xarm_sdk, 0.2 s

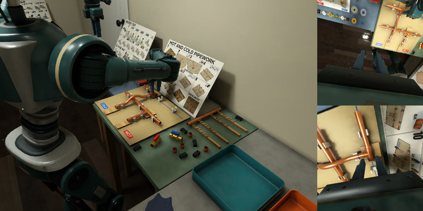R 568 -104 62, 3 5 -100, 90 -43 0, 30. L 444 151 363, 0 0 -100, -40 -92 0, 30. Base. Camera -301 -658 683, 70 43 -58, 53 -85 1
right.set_servo_cartesian([567.8, -104.1, 61.8, 180.0, -3.4, 64.4])
right.set_gripper_position(229)
left.set_servo_cartesian([443.7, 150.9, 363.0, -180.0, -0.1, -23.5])
left.set_gripper_position(234)
base.move(0.0, 0.0, 0.0)

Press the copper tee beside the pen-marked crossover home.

right.set_servo_cartesian([565.1, -110.2, 56.9, 180.2, -3.2, 64.5])
left.set_servo_cartesian([443.7, 150.9, 363.0, -180.0, -0.1, -23.6])
